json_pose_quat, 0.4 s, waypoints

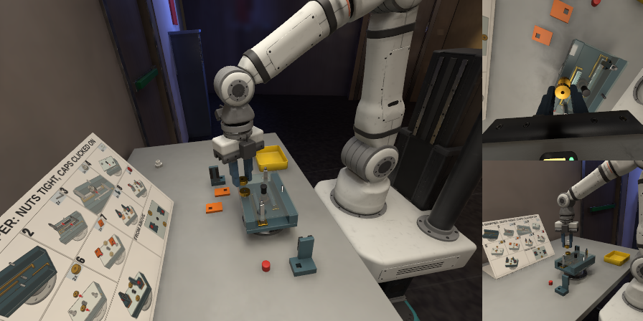R 433 49 149, -2 0 -100, -90 -43 1, 26. Base. Camera 481 508 474, -9 -86 -51, -99 14 -6
{"arm": {"position": [0.433, 0.049, 0.149], "rotation": [0.003, 0.847, -0.532, -0.007], "gripper": 0.026}, "base": [0.000, 0.000, 0.000]}

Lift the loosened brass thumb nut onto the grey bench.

{"arm": {"position": [0.509, 0.048, 0.099], "rotation": [0.001, 0.510, -0.860, -0.002], "gripper": 0.000}}
